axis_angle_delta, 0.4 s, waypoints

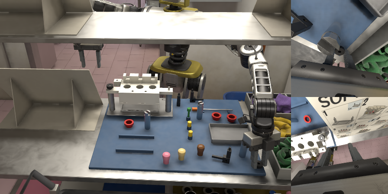R 491 -201 1111, 0 0 -100, 34 -94 0, 54. L 587 512 911, 15 12 -98, -64 76 0, 29. Base. Camera 1380 448 1637, -77 -35 -54, -40 91 -2

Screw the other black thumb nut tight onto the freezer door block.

left position: -0.6 -0.4 3.2; rotation: -0.03 0.25 -0.97 0.1; gripper: 2.3
base: 0.0 0.0 0.0
